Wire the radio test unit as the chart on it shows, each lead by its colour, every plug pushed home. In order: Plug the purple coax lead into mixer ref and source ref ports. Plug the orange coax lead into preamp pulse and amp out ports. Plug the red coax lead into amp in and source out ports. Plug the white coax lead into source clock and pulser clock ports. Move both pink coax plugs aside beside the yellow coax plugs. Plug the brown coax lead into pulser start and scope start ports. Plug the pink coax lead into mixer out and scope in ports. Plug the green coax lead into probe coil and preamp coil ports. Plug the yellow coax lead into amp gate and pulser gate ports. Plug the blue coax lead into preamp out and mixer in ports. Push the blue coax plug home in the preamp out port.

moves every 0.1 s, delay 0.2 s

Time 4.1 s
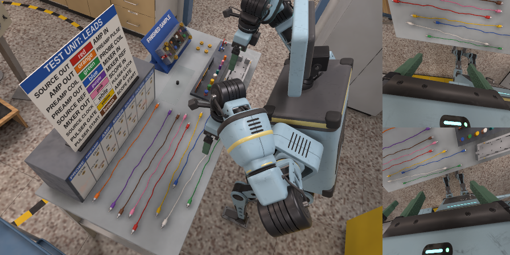C556 R560653431500600500547500589110e601635486 L538675359500600500547500588110e570641292

hold
R501496500 L501497500
R502488499500500501500e503489498 L501488499500500501500e507485500
R503479499e505479497 L502479499e512472500
R503472499501500501500e507474495 L502473499501500501500e513466501
R501473500e505476494 L501473500e510467502
R499476499500500500500e505477495 L499476500e508468502
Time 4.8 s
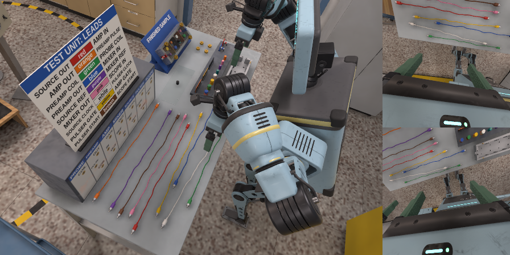C556 R561646431499600501547500589110e602630485 L539668358499600500547500588110e573635292

R498483500e504480498 L498482500e506469502
R496492502499500499500e503486501 L498491501499500499500e503475502
R496500502 L498499502e499487503
R497504502 Le498497502
L499501500
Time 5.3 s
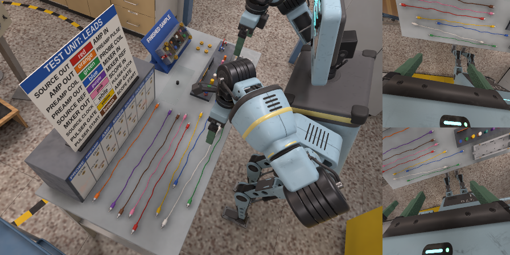C556 R560637431499600500547500589110e605619482 L538658359499600500547500588110e577619293

R501497499500500500500
hold
hold
B500503501
B501508501
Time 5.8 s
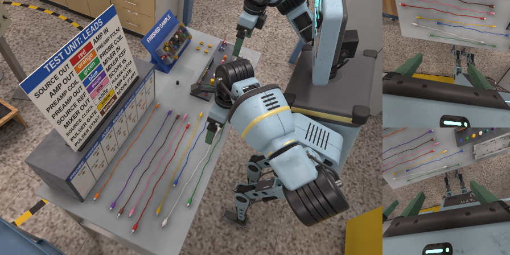C556 R560637431500600500547500589110e605619483 L538659359499600500547500588110e576618293

B502513502
B502517503
B502521504
B502524504
B503527505
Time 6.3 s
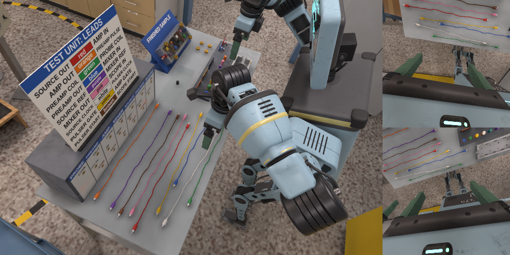C556 R556638426500600500546500589110e601619479 L535659353499600500546500589110e574618289

B503530506
B503533506
B504536506
B504537507
B504538507
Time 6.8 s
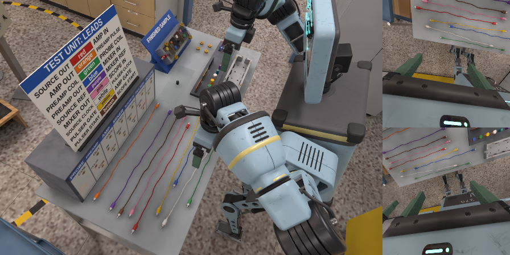C556 R547637411500600500544500590110e592619465 L527659338499600500545500590110e568618275

B504538507
B504538507
B504537507
B504536506
B503535506
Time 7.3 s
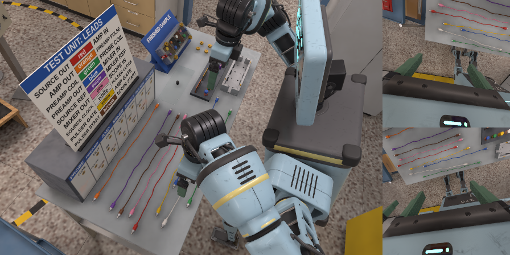C556 R535637391500600500542500591110e579619446 L518659317499600500542500591110e560618255

B503533506
B503530506
B503527505
B503523504
B502519503
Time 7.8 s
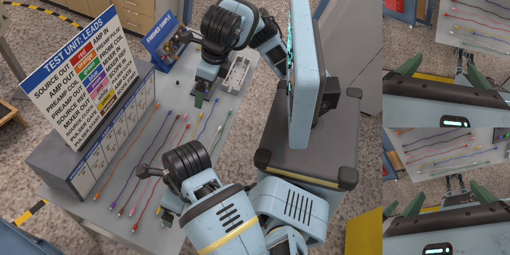C556 R526637373500600500540500592110e568619430 L510659299499600500540500592110e553618238

B501515503
B501511502
B501506501
hold
hold
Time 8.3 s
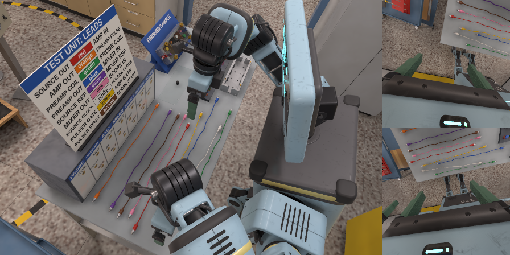C556 R522637365500600500539500592110e562619421 L506659291499600500539500592110e550618229

hold
hold
hold
hold
hold
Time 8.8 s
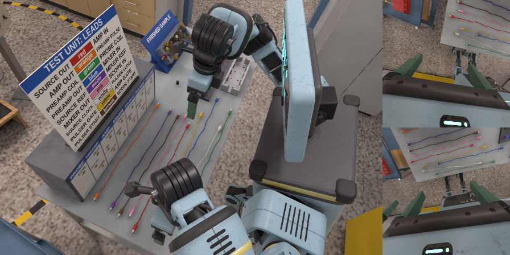C556 R521637365500600500539500592110e562619420 L506659291499600500539500592110e550618229

hold
hold
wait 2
L499500500
L496501499501500501500
L492502498502500503500
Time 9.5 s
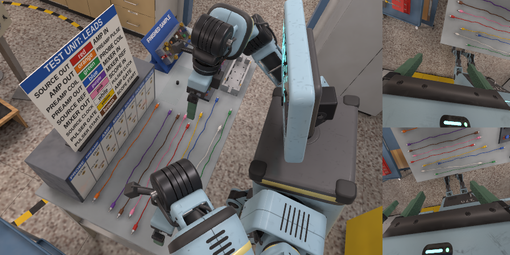C556 R521637365500600500539500592110e562619420 L506659291499600500539500592110e550618229

L489503497502501505500e502504496
L486504495503501506500e503505495
L483504494503501507500e502507493
L478504493504501508500e501509492
L475505492504502510500e501511491
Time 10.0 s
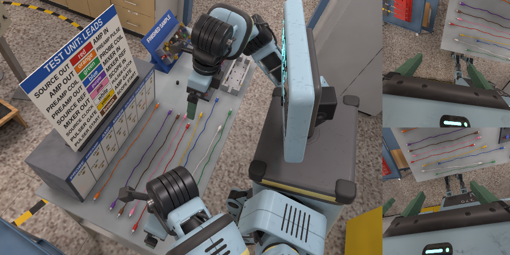C556 R521637365500600500539500592110e562619420 L500661289492600504540499592110e550620227

L472506491504502511500e501513490
L470506490504502512500e501514489
L467506488504503514500e501516489
L465506487504504515500e501518488
L463507487503505516500e500520488
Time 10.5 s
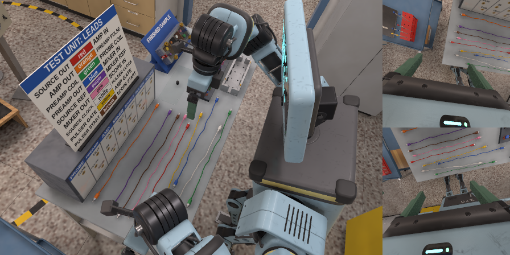C556 R521637365500600500539500592110e562619420 L486663285474596513543500590110e550626222

L461507487502506518500e499522488
L461508487501506519500e499523489
L461507487500507520500e499524489
L461507489498509521500e496526490
L461507492497510522500e494528491
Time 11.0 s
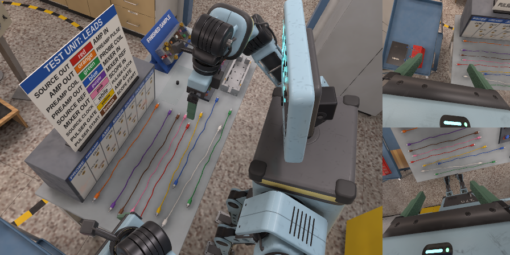C556 R521637365500600500539500592110e562619420 L465667279448582522551510585110e550637216

L462508496496511523500
L464507500494512524500
L467507506492513524500e490530496
L471506513491515525500e488532498
L475506521490517526500e487532500
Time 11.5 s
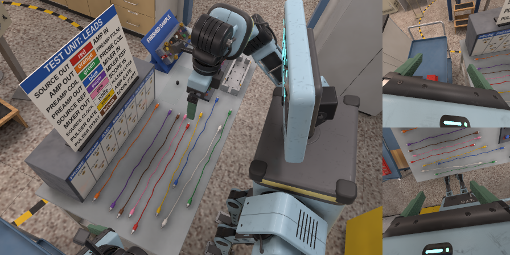C556 R521637365500600500539500592110e562619420 L445671277424557531558538572110e546652212

L480504528489518528500e486530502
L485499533488518529500
L490492537488518531500
L495487538487518532500
L501479540487518534500e483518509
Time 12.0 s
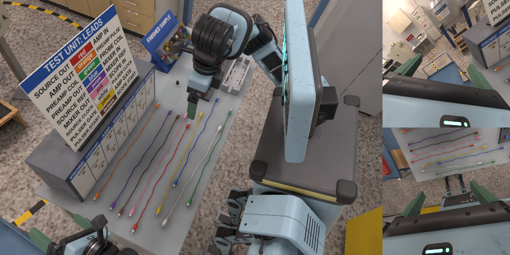C556 R521637365500600500539500592110e562619420 L434673291416523550547577543110e539668212

L507474540487518536500e484513509
L513474541486519536500
L520480543484519536500
L526486544483520536500
L531496545481521536500
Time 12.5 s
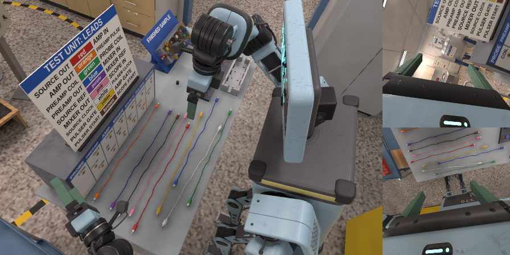C556 R521637365500600500539500592110e562619420 L438661312436488576496599513110e530676217

L535503544480522536500
L537513542479523535500e481497515
L538522537477523534500e482493515
L537529531476524532500e483491514
L533538523475524531500e483491515
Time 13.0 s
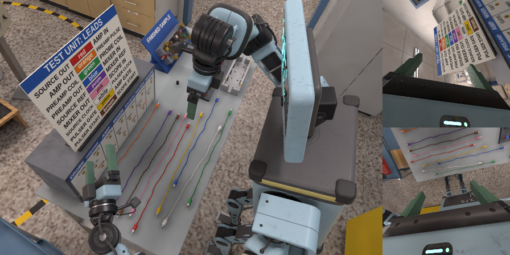C556 R521637365500600500539500592110e562619420 L457663335481490598435576496110e521678225

L528542515474524530500e484489515
L522544505473523528500e485485516
L516547496471523526500e486484516
L509544487470522525500e488483514
L501543479469520523500e489482514
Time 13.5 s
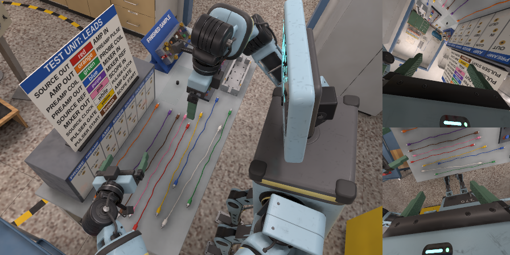C556 R521637365500600500539500592110e562619420 L472684343518536592404527509110e512672233

L494537471469519521500e491481513
L489528465468517519500e492479514
L486524460467515517500e493479514
L483516458468512514500e495480512
L482512457469509512500e495480513
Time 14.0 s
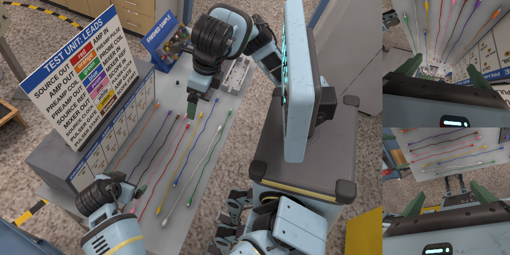C556 R521637365500600500539500592110e562619420 L470704329519585548407500537110e507663240

L482507458469506511500e496482512
L483501460470503511500e497481512
L485499463472501510500e497484512
L486493467474499510500e498484511
L487491469476498510500e498486511
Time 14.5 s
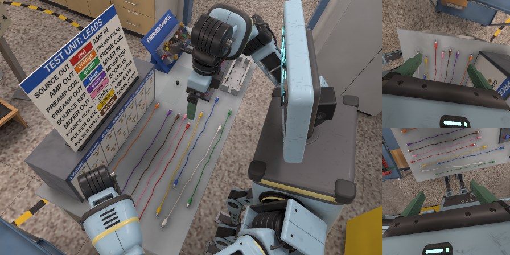C556 R521638365500600500539500592110e562619420 L460708306500600494412503548110e505653247

L488490472478498510500e499488510
L489487476480498509500e499488510
L491487478482497509500e500489508
L492485481484498509500e500489508
L493485484486498508500
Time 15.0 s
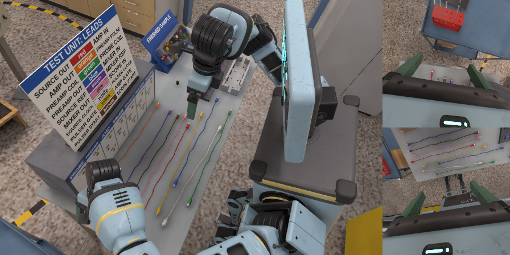C556 R521638365500600500539500592110e562619420 L453702291483587454410505543110e505645252

L494486487489498507500
L495489489491498506500
L496490491492499504500
L497493494494500503500
L499495497497500502500
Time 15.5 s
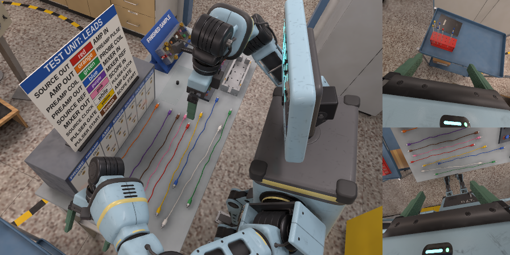C556 R521637365500600500539500592110e562619420 L449695284474573436408501539110e505641255

L500498499
hold
hold
R499504503501502500460 L500502501500500500460
R498510508502504501460e504498508 L500504504500500500460
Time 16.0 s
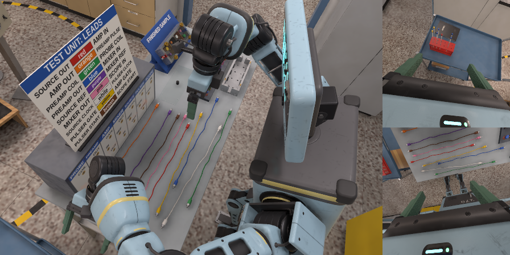C556 R521637365500600500539500592110e562619420 L449693282472569434408501539110e505640255

R495518516504507502460e509494514 L501509508500500500460e497500508
R493526523506510503460e512492517 L501513511500500500460
R491533528507514503460e509498520 L501516514500500500460
R490540531508516504469e504505522 L501520517500500500473
R490544533509516504500 L501520518
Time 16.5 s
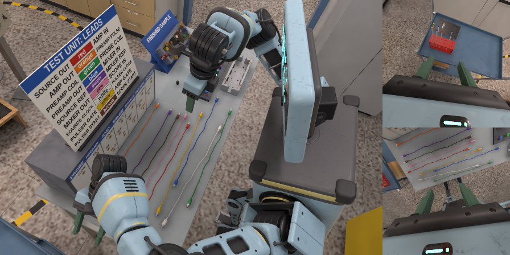C556 R519647373497600508550495586056e565617425 L449697286472569433408501539052e504641258

R490544534509516504500 L501518519
R490544533509517504500 L501519518
R490542532509517504500 L501519518
R490541531509516504500e497509508 L500519517
R491540531509516504500 L499519516
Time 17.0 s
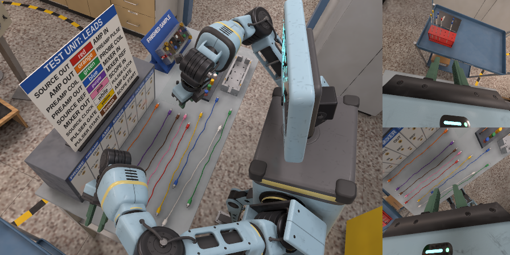C556 R514670390496597525575486565032e566622436 L450708296472569433408500539032e500644266

R492540531509516504500 L499519516
R492540532509516504500 L500519516
R492541533509517505500 L501519516
R493541534509517505500 L500519515
R492541532509516504500e490516500 L500519516
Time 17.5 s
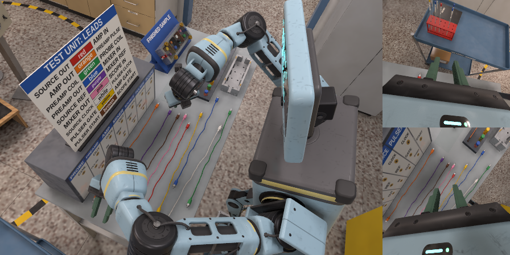C556 R510692408500591542591483537032e563628440 L450718304472569433408501539032e496650276

R491540530509516504500 L500519516
R490541530510516504500e487525498 L500519516
R490543531510516504500e486531500 L500520516500499500500
R491539531509516504500 L499519517
R491535529509516505500 L499517517
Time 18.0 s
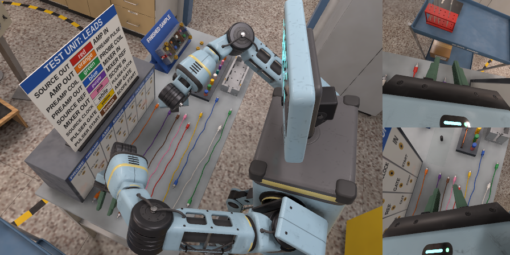C556 R506715425509582556599486504032e557639440 L451729313473569433408501539032e494656285

R492539527509516504500 L501520515
R492538525509516504500 L500516515
R493533523508514504500 L499514514
R495528520507512503500 L499514512
R496519515505508503500 L499510508
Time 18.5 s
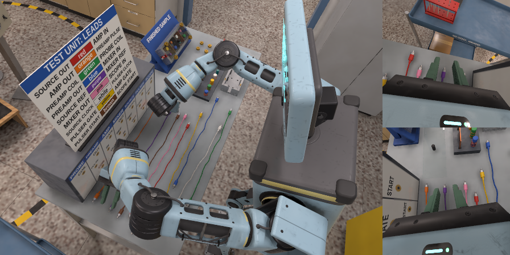C556 R502735440522573565596495472032e550656438 L451738321473569433407500538032e493663295

R497511509503505502500 L500507505
R498504504
hold
hold
hold
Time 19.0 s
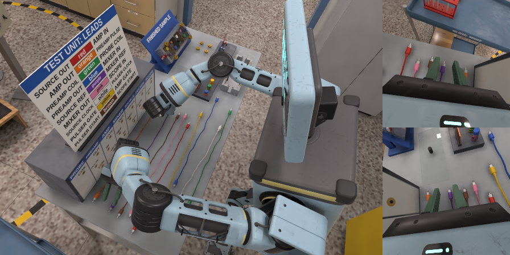C556 R500742446528569566592500462032e548665435 L451742325473569433407500538032e494667299

R502506500 L500506501500501500500
R504512500e500510503 L500514502
R504521500500501500500e500520503 L501523502
R503525500 L501526501500501500500
R502525499 L501524500
R501519499 L500518499
